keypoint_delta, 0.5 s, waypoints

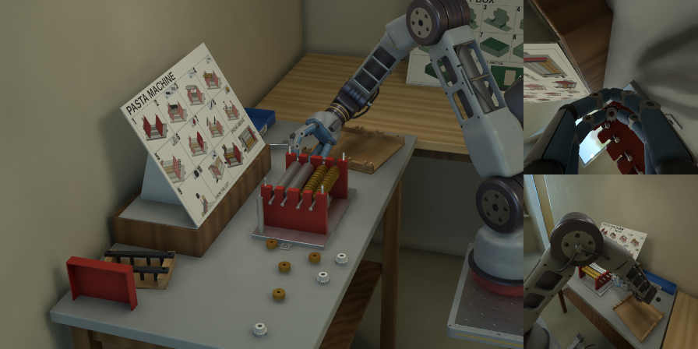R 46 911 1818, -65 41 -64, 59 81 -8, 0, tips 18 -5 145, 18 4 146, -18 16 146, -18 -14 146. Base. Camera 976, -2 46 89, 100 5 0

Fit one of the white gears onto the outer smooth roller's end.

R505503500504477487503477484t500520488i500470480m500470484r500529484 B500500500
